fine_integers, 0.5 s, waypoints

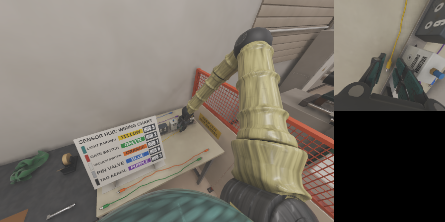R 656 -416 933, 21 3 -98, 97 13 21, 30. Base. Camera 127 -35 1679, 69 -32 -65, -42 -91 0
65649,-41650,93300,19657,22538,2366,2990,0,0,0

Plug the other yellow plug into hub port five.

67075,-41793,88032,19238,22175,3130,2183,-4,0,-2
